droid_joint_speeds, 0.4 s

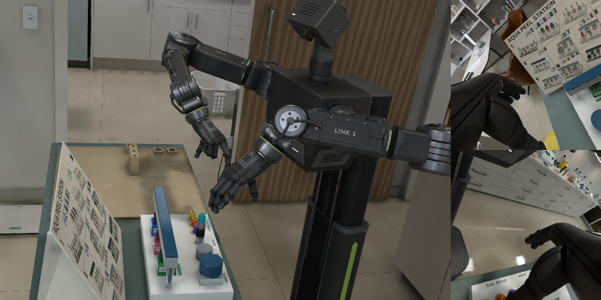R joints 107 34 -103 116 131 -56 -54, 350 -1 216, 0 0 -100, -54 84 0, 81, tips 12 -11 103, 20 89 104, 6 90 105, -8 34 55, -18 33 50. L joints -2 105 15 123 86 -62 42, 453 344 289, 0 0 -100, -100 0 0, 81, tips 13 10 103, 18 -89 104, 3 -90 105, -11 -90 102, -24 -88 86. Torso joints 782. Base. Camera 941 1240 836, -42 -82 -39, -91 41 11

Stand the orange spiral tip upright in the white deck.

done
